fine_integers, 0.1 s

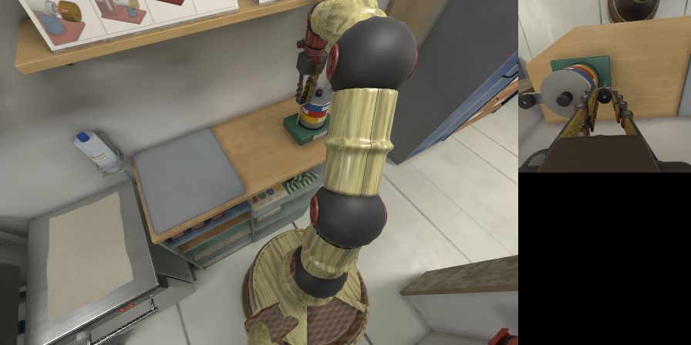R 580 -323 225, 5 -1 -100, 2 100 -1, 28. Base. Camera 38 157 775, 47 -24 -85, -46 -89 0
58000,-32261,22467,244,30932,-148,2771,0,0,0

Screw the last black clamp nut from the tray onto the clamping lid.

58017,-32317,22487,5089,30504,166,3987,1,-4,-1
